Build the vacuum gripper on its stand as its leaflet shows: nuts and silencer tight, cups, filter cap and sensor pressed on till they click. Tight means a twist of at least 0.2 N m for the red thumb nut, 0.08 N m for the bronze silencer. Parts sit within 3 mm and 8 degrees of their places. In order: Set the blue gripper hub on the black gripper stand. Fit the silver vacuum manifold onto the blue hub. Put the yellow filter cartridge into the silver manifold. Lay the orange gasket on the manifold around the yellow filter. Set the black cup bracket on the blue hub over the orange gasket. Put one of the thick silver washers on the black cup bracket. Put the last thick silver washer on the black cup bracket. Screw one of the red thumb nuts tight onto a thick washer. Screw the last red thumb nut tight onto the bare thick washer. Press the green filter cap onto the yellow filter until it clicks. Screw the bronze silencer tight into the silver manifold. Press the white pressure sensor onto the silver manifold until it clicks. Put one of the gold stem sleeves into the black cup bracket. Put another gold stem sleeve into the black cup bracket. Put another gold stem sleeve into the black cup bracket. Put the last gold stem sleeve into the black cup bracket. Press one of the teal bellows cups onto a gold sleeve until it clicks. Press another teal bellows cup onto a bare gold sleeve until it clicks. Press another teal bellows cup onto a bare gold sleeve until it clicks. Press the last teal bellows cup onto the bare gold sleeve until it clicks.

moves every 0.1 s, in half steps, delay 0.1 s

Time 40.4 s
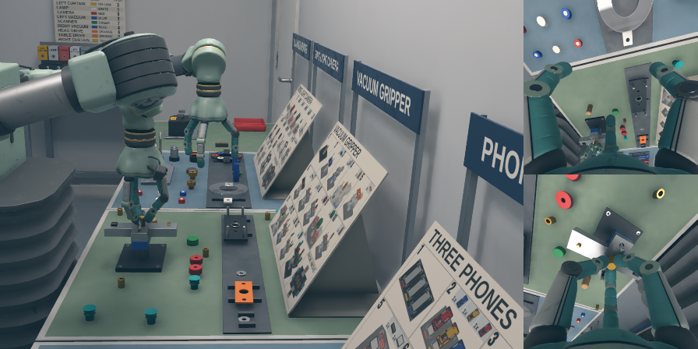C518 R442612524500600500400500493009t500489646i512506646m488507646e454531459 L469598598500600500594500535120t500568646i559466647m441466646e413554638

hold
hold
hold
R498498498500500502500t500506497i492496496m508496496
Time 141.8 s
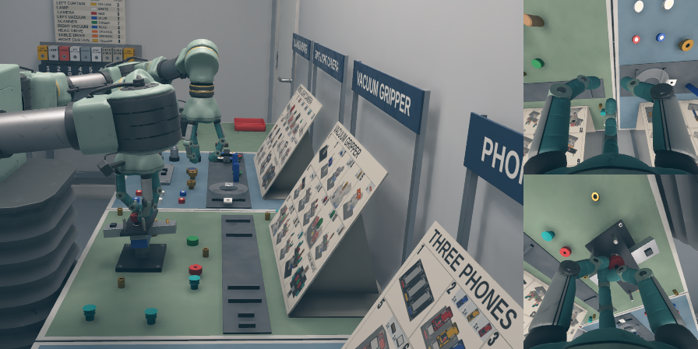C518 R442608516501600499451501587007t500489645i490506634m491492640e457546448 L464599598500600500451500587035t500525647i523487646m478487646e411559640

Rt500519490i495491497m521496489
R494502498500488500500t500515491i499493499m518498491
R492502500500474502500t500503497i511500506m505505499
R490502501500470502500t500490500i524508509m491513503
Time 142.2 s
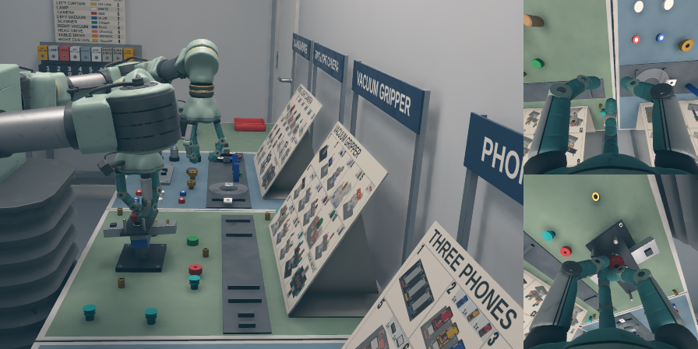C518 R442607516501600499448501585007t500489646i490506635m490492642e457545448 L464599598500600500451500587035t500525647i523487646m478487646e411559640

Rt500488501i528511511m486516505
R494490498500498500500i529513511
R502472496500516500500t500495501i527510510m495512503
R529464486t500499500i526509509m500507501
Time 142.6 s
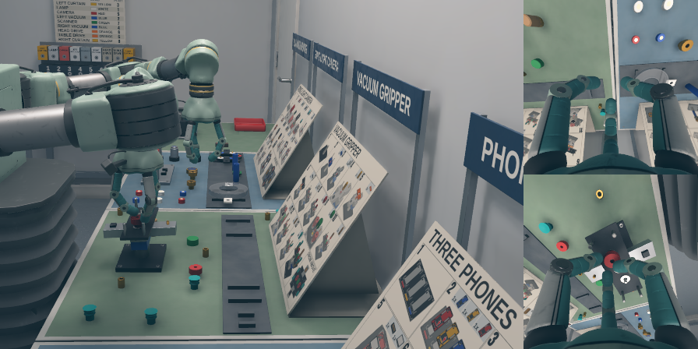C518 R442606517500600500443501582027t500477647i514513644m478508646e456544448 L464599598500600500451500587035t500525647i523487646m478487646e411559640

R563464474500502500500i520504505
R594474464500484500500i500497500m501501500
R614488457500468500500i491495498m501499500
R618512457500460500500i489495498
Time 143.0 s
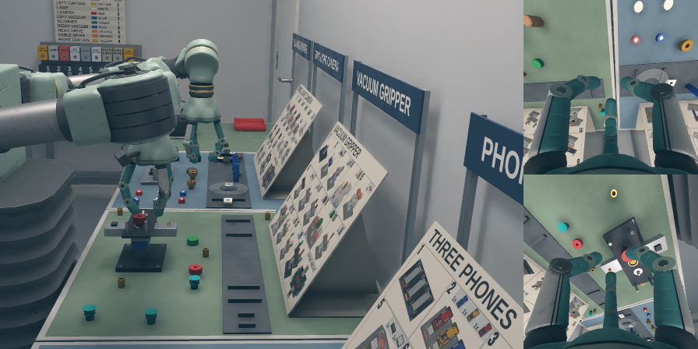C518 R454602513500600500441500581034t500477646i526514648m480512647e455540443 L464599598500600500451500587035t500525647i523487646m478487646e411559640

R612538459500456500500
R586568469500458500500
R557590477500464500500
R529592486502472498500
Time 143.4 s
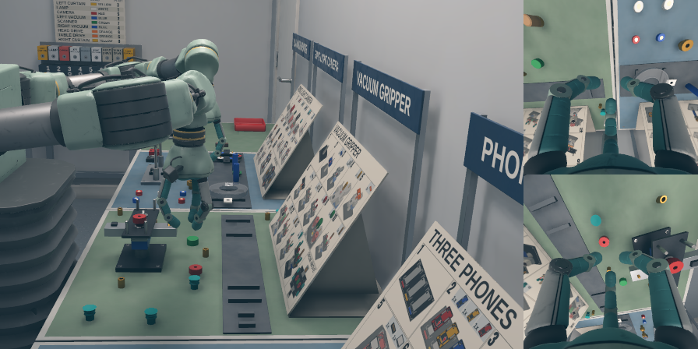C518 R469610507499600499424500565029t500477646i520511647m481511647e455544439 L464599598500600500451500587035t500525647i523487646m478487646e411559640

R512580493502482498500
R502552496
R498528498
hold
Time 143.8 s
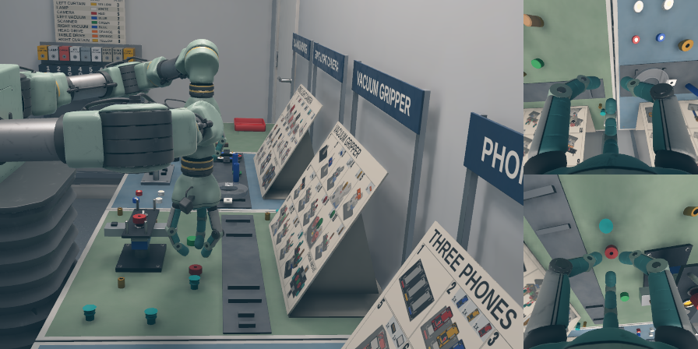C518 R471621507500600500419500559029t500477646i520511647m481511647e456551439 L464599598500600500451500587035t500525647i523487646m478487646e411559640

hold
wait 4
R496510498t500497500i503502500m497502500
R496524498
R496538498
